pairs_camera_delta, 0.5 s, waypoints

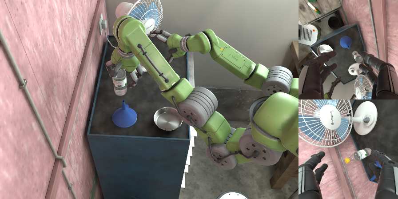R 31 -219 1368, -72 -1 70, 41 80 44, 115, tips 18 -66 146, 18 65 147, -18 65 147, -18 -65 147. L -92 -85 1155, -13 46 88, -86 -49 13, 60, tips 18 38 146, 18 -38 147, -18 -38 147, -18 38 147. Camera 1215, 1 -62 -78

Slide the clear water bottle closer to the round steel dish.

R: position x=-44 y=+19 z=-13 rotation rx=+41.0 ry=-5.0 rz=-19.3 grip=+1 index index_x=+0 index_y=+0 index_z=+0 middle middle_x=+0 middle_y=+0 middle_z=+0 ring ring_x=+0 ring_y=+0 ring_z=+0 | L: position x=+46 y=-84 z=+25 rotation rx=-5.7 ry=+24.2 rz=+52.5 thumb thumb_x=+0 thumb_y=-1 thumb_z=+0 ring ring_x=+0 ring_y=+0 ring_z=+0
